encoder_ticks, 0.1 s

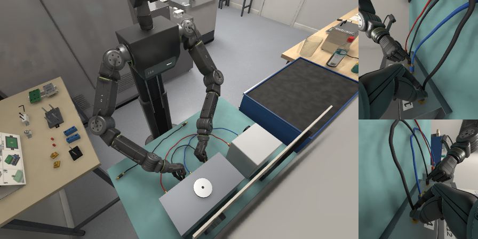R joints 30 43 -52 77 96 -26 -112, 576 -207 66, 71 1 -71, -1 100 0, 0, tips 15 29 105, 14 44 106, 6 38 53, -8 36 47, -19 35 43. L joints 41 13 -72 72 22 -25 -33, 574 -58 67, 71 3 -70, -4 100 0, 1, tips 16 -27 106, 14 -43 105, 6 -38 53, -9 -36 47, -18 -35 43. Torso joints 899. Base. Camera 824 -344 921, -53 32 -79, 58 81 -6
2394,2535,1454,2927,3140,1747,772,0,15,29,105,14,44,106,6,38,53,-8,36,47,-19,35,43,2517,2200,1228,2863,2293,1766,1677,1,16,-27,106,14,-43,105,6,-38,53,-9,-36,47,-18,-35,43,899,0,0,2048

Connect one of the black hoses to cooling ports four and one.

2384,2546,1452,2947,3130,1759,786,0,14,44,100,16,30,100,6,38,52,-8,36,48,-18,35,43,2505,2206,1237,2881,2275,1757,1683,0,14,-47,100,16,-29,99,6,-38,53,-9,-36,47,-18,-35,44,899,0,0,2048
